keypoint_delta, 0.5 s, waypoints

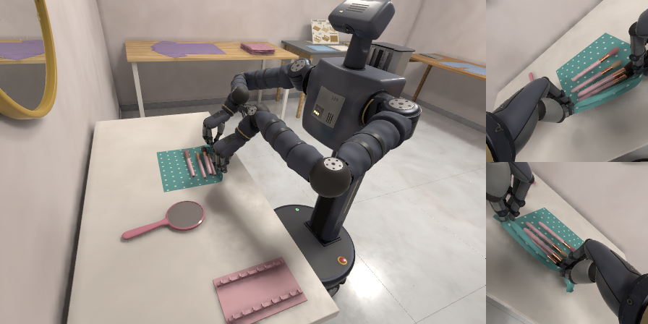R -82 536 886, -8 99 -11, -87 -13 -48, 0, tips 15 39 125, 22 52 126, 4 49 125, -13 47 121, -28 49 110. L -31 526 726, -2 100 5, 94 0 34, 0, tips 15 -40 125, 21 -53 126, 4 -50 124, -12 -47 122, -27 -49 110. Base. Camera 1382, 4 57 82, 100 -8 0

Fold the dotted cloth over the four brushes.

R485491496505500503507501500t501516495i498492497m500497498r500500500l500500500 L500500500t502483494i499511496m500503499r500500500l500500500 B500500500
